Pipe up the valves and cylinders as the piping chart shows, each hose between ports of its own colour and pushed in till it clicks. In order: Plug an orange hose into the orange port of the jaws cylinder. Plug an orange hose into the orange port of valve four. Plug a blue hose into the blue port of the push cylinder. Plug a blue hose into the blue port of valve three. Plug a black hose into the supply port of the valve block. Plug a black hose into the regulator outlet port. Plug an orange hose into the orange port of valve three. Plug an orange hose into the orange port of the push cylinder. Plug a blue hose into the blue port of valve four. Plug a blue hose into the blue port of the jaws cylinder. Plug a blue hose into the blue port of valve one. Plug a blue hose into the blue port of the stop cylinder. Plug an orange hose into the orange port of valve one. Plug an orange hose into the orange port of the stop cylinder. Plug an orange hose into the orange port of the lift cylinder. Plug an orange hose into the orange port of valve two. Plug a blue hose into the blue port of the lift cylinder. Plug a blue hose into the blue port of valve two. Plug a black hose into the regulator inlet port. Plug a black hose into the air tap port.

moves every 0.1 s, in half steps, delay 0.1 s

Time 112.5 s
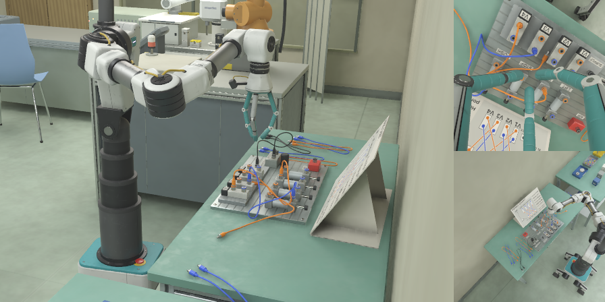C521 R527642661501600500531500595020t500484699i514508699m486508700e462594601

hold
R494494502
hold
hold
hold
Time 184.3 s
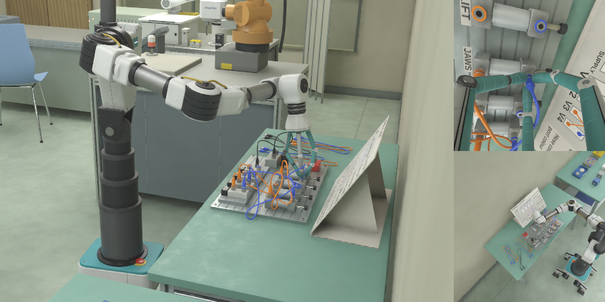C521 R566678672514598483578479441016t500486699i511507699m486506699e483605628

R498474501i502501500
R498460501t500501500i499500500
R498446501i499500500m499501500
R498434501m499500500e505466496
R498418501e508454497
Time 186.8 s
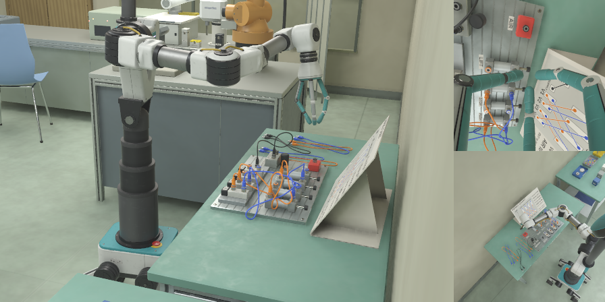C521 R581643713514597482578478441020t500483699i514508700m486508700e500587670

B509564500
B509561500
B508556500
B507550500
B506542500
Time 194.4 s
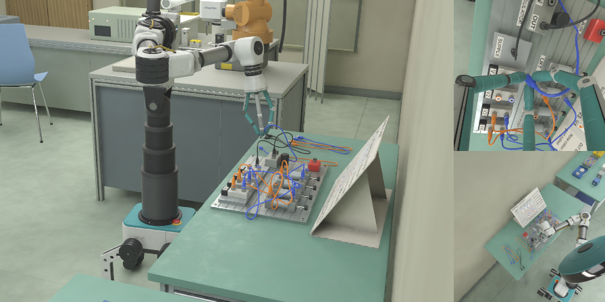C521 R534655701522597487582474450010t500488698i510505699m490505699e440588662

R491576436
R496582465496500495500
R497568487
R497540500
hold
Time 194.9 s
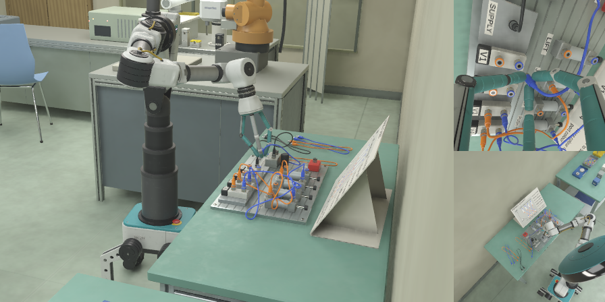C521 R533671692526595484581469450010t500488698i510505699m490505699e433591662

R500502503
hold
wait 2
R498506504
R498516504
R497520502
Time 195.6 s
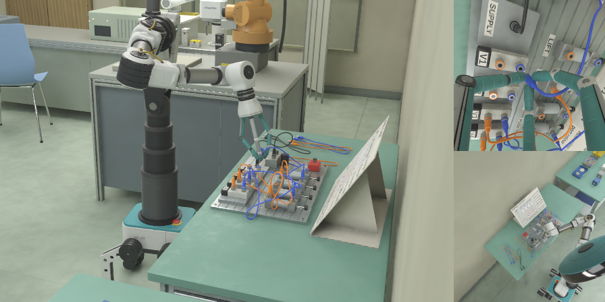C521 R533672692527595484581469450010t500488698i510505699m490505699e433591662

R498516501
hold
hold
hold
R498500501504500505500
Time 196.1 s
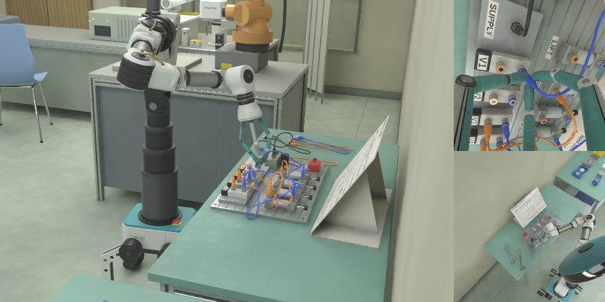C521 R533675692527595484581469450010t500488698i510505699m490505699e433592662

R500498503507500512500
R501496502513500523500
R501496502518500529500
R501498502520500532500t500502500i494497498m507497497
R501498502520500532500
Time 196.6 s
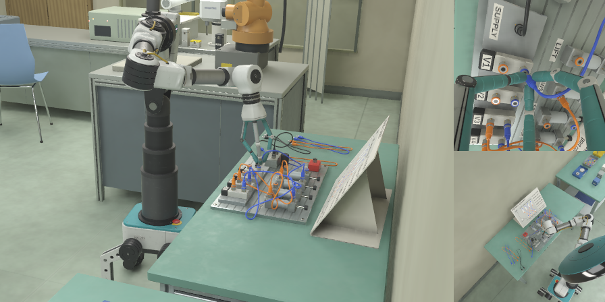C521 R532675692513599492584485448009t500489698i510505699m490505699e440592662

R501498504514500524500e539498505
R500498503i493498498
Rt500503499i494497498m506497498
hold
hold
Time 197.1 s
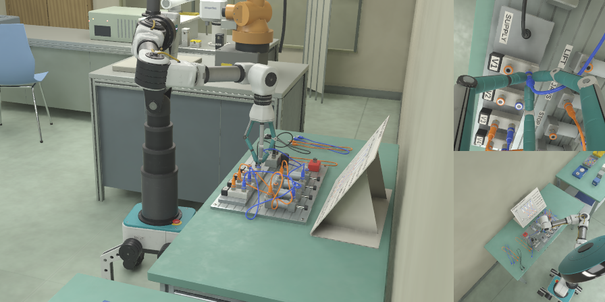C521 R532675693500600500585500448008t500490698i510505699m491505698e445592663

R494498502500500490500t500504498i491496497m508495497
R490500503499500483500t500508497i486493495m513492495
R490502503t500510496i483491493m516491493
R492506503499500493500
R498512504500500497500
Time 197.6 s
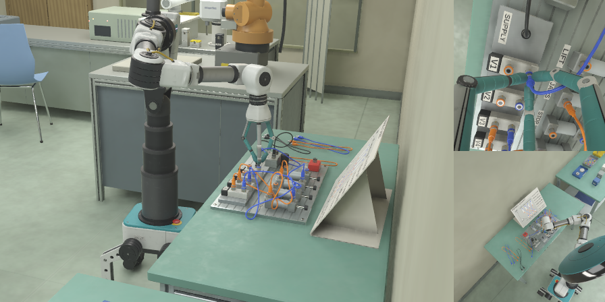C521 R531675693507600500585493448007t500491697i510505699m492505698e440591662

R497514502
Rt500509497
hold
hold
R496508501504500499500t500512496i480489492m518489492
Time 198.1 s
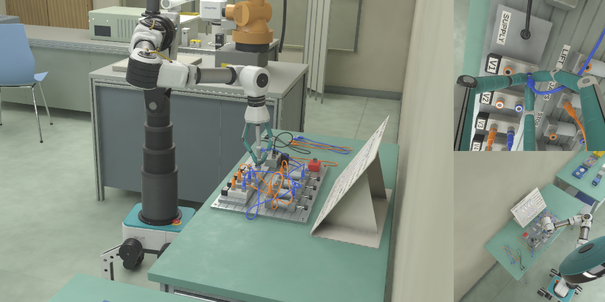C521 R532676693509600500585493448007t500491697i510505698m492505698e440591662

R496508498508500497500t500515494i476487489m523487490
R496512498508500497500i475487488m523486489
R496516501t500515494
R497520502m523486489
R497522502
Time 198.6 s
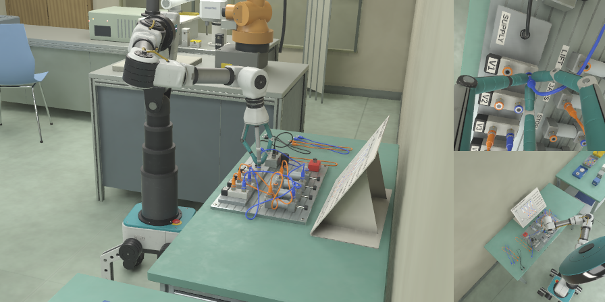C521 R532677692511599503585492448006t500492697i510505698m492505698e437591662

R497522502
hold
hold
R497506502i476487490
R500498503500500500500t500510497i482491493m516490494
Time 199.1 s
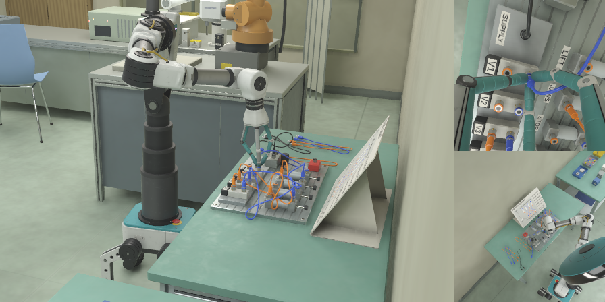C521 R531678692511599504585492448006t500492697i509504698m492505697e437591662

R500496503t500500501i495498499m503498499
R500496503t500493503i503503501m495503502
R498494504t500493502i505504501m494504502
R498488504t500493502i505505501m494504502
R500474503t500498500i502502500m497502500
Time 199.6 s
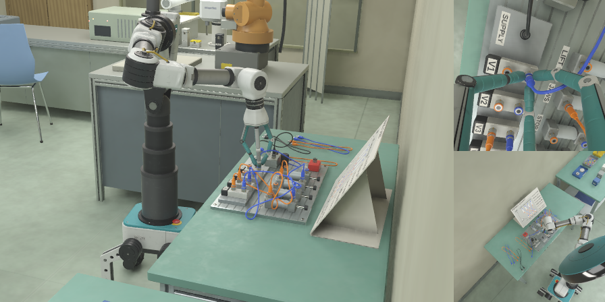C521 R531677692511599504585493448018t500484700i513507699m487508700e437591662

R498458501m499500500
R498440501
R499426506
R502412522m501500500
R505408545501504502500
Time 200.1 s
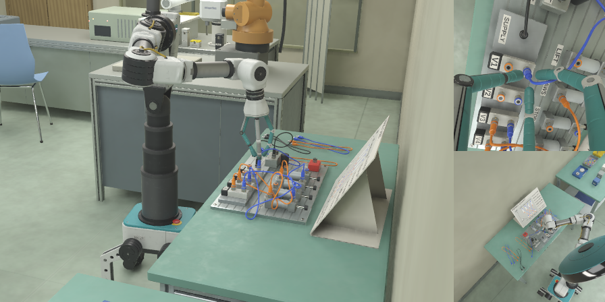C521 R532666693511599504585492448021t500483699i514508699m485508700e436588662

R509424579507512505500
R512452605512524509500e558496505
R514478621516530510500
R515490626516534510500
R515496628514534512500
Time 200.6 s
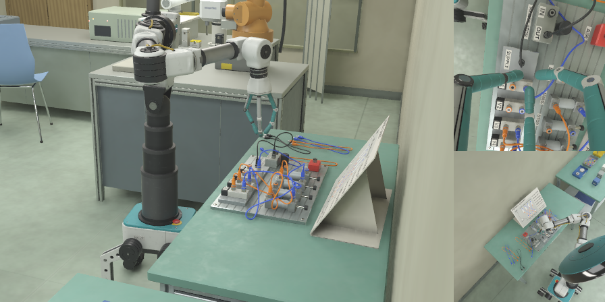C521 R534654713508599509577500436020t500483699i514508699m486508700e449588664

R513496630514532512500
R513498630516532513500
R515498628516534513500e577510526
R515500628516534513500e578508531
R515504628514534514500
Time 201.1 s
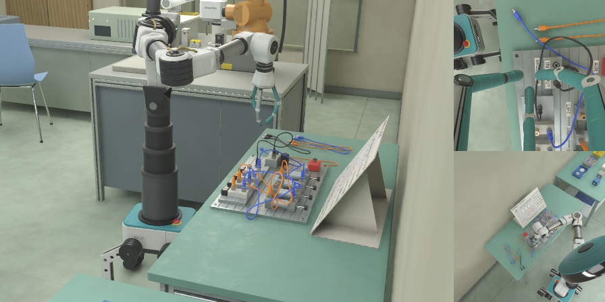C521 R537654742502598519557515419020t500483699i514508699m486508700e469591670

R515520623514532514500
R512540613512532516500
R510572587512532516500
R506598559512532516500
R501618530511526514500
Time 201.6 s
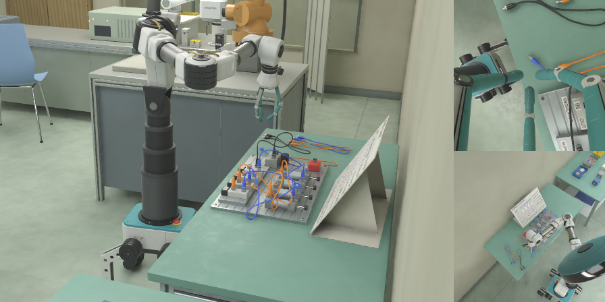C521 R540663767495596528532528410020t500483699i514508699m486508700e483599678

R499622511507520509500e487554506
R500602503
R498576501
R498542501
hold
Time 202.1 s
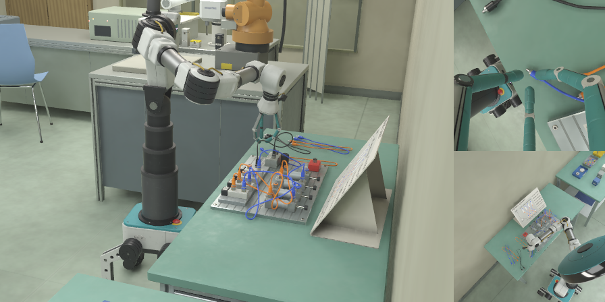C521 R540685769493594533520534408020t500483699i514508699m486508700e481608680

R498502501500500500500
hold
hold
R501514502500492500500t500502500i498499500m502499500
R504526499500486500500t500503499i496498499m505497498
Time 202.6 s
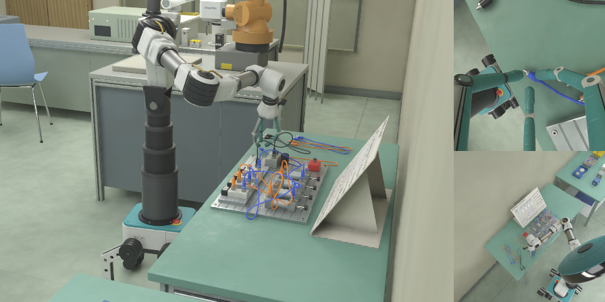C521 R540687769492594533521534408019t500484699i514508699m486508700e481609680

R503528500500488500500t500504499i495497499m506496498
R500518503t500501500i500499500m501499500
R497510505t500503499i497498499m503498499
R496506508t500499501i502501501m497502501
R497504510m497502501
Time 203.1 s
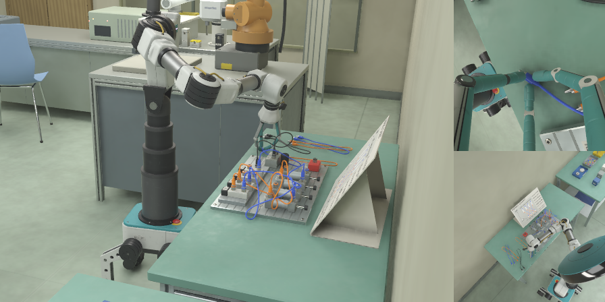C521 R540692769491594533526534410011t500488698i511506698m491505698e482611681

R497504510t500498501i502502501m496502501
R495506509t500498501i501501501m498501501
R495506509i498499500m502499500
R495504509i496498500m504498500
R495504509i495497500m504498500
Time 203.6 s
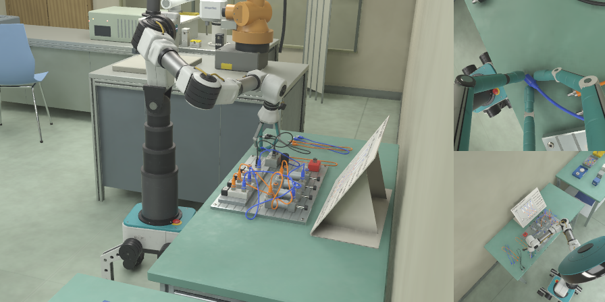C521 R540692771491594533526534410014t500485700i511506699m489506699e483611682

Rt500502499i499500500m500501500
Rt500506498i496498498m505498498
R497496505
R497484505i495497498m505497498
R498466504t500504499
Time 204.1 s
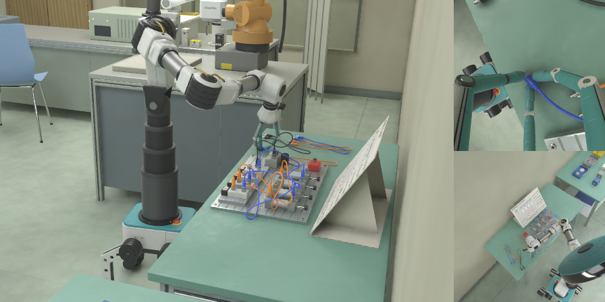C521 R539691771491594533526534410011t500487699i511506699m490506699e483611682

R498452501
R498460501t500501500i494498498
hold
Rm505499499
hold
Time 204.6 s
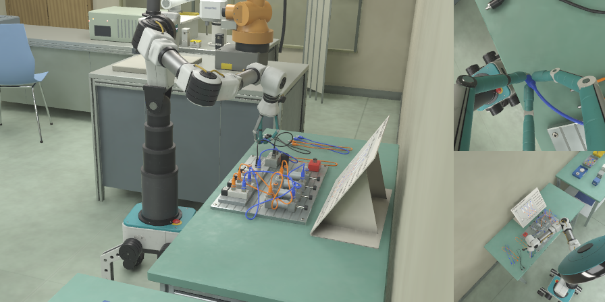C521 R539685771491594533526534410010t500488699i510505699m490505699e483609681

hold
R507474499t500502499i493498498m507498498
R523454494
R558450483500498497500e523470507
R590462472500494497500i492498497m508498497
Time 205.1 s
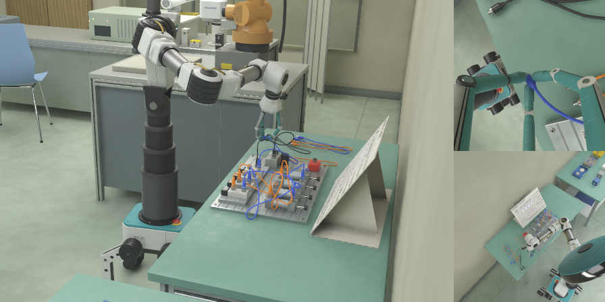C521 R544680770491594533526534410010t500489699i510505699m490505699e485606682

R611474463498482491500
R617480461496470485500
R611478456494462479500i493498498m507499498
R603472450493460478500
R587456436493460478500
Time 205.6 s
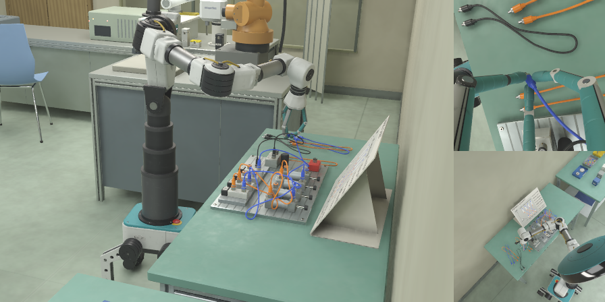C521 R569675760494595529548528417010t500489698i510506699m490505699e496602689

R570440427491460479500i492497498m508498498e514462504
R548428419491458479500i492497497e500456490
R530420412490458480500m508498497e487456480
R515422406490458480500t500501500i492498497m508499497e475462471
R506428401491458482500i493498498e471466469
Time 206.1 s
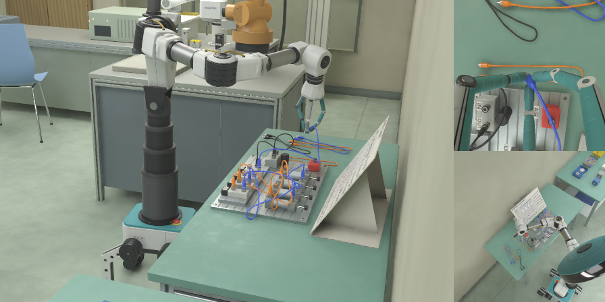C521 R581660741501597522576514436010t500489699i510505699m491505699e496593687

R494444393489458483500e462474464
R485460387488458484500e453480460
R475476385488458484500i492498497
R470486384488458484500
R465494385487458487500
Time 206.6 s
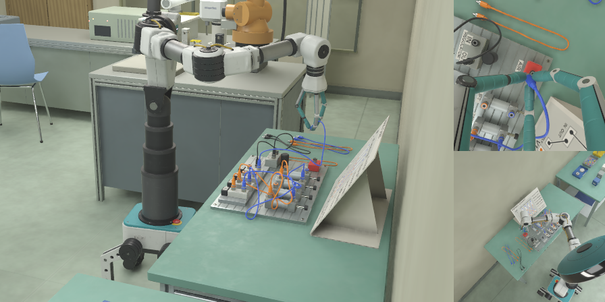C521 R578652715508598516593499464010t500488699i510505699m491506699e484589678

R464498383487458487500
R464498383486458488500
R464496383486458488500e437494468
R464496383486458488500t500501500e439490471
R464496383483458488500
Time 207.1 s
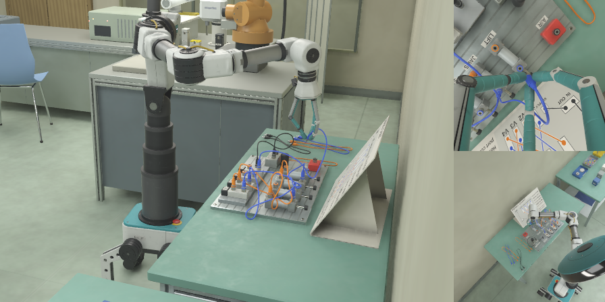C521 R571652687513599509599487496010t500488699i510505699m491506699e470588670

R464498383483458488500
R465500385484460490500
R464510383487470493500i492499498
R466528389492480496500
R474560416496490498500
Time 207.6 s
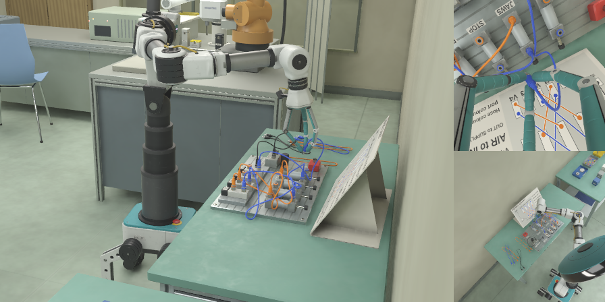C521 R564654660518598504595481524010t500488699i510506699m491506699e459589666

R484588447i491498497
R491592476497498500500e501522502
R497572492
R498540501t500504499i493496498m506496498
hold
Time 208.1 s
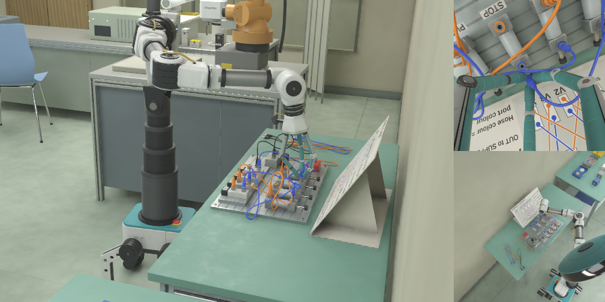C521 R562671653518598503595482527010t500489699i510505699m491506699e457593666

hold
Rt500504499
R497496502
hold
hold
R497506502
